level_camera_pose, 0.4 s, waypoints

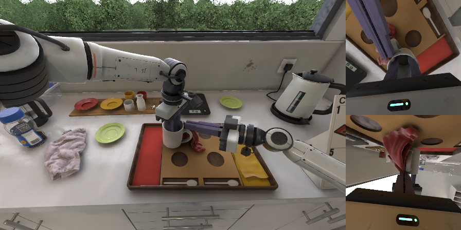R 59 339 360, -88 18 43, -44 -4 -90, 2. L 1 399 364, 0 100 0, -53 0 -85, 32. Base. Head -3 39. Camera 465, 0 63 78, 100 0 0
R515585340412518543456496410002 L500600341500600500447500415032 B500500500 E500500

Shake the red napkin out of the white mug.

R518584341413519545454497411000 L498600341500600500446500416070
